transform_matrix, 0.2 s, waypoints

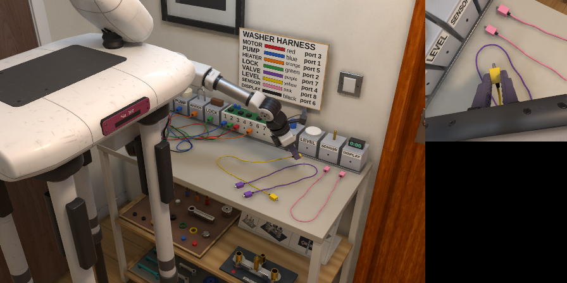R 720 -273 87, 34 -36 -87, -73 -69 0, 17. Base. Camera -544 -790 965, 70 49 -52, 57 -82 -1
matrix: 0.601 -0.726 0.335 0.720 -0.633 -0.688 -0.355 -0.273 0.488 0.001 -0.873 0.087; gripper: 0.017
base: 0.000 0.000 0.000

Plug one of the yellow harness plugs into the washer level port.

matrix: 0.774 -0.454 0.442 0.756 -0.396 -0.891 -0.221 -0.268 0.494 -0.004 -0.869 0.089; gripper: 0.000
